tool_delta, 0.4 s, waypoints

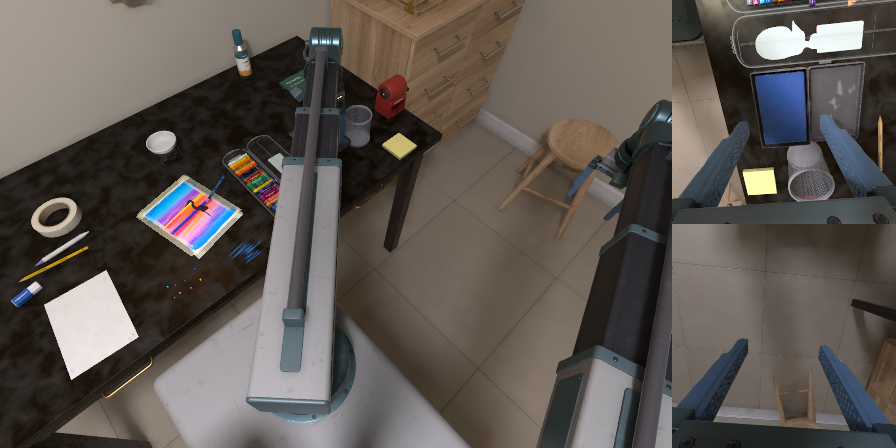R 584 687 497, 0 100 0, -67 0 75, 80. L -20 687 735, 0 100 0, -67 0 75, 80. Camera 839, 0 84 54, 100 0 0

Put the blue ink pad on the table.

R500500500500500500500 L503500500500500500500
